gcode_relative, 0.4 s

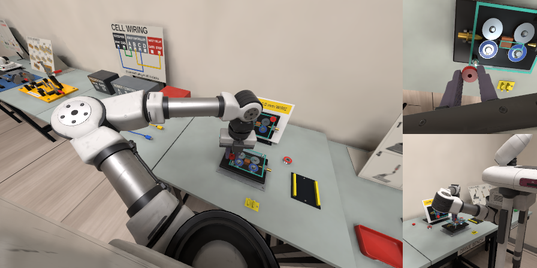R 563 -2 125, 0 0 -100, 21 -98 0, 24. Base. Camera 248 23 553, 66 20 -72, 29 -96 0

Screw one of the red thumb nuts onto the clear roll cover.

G91 G1 X1.7 Y-6.9 Z-14.0 A0.1 B0.0 C1.7 S0.0
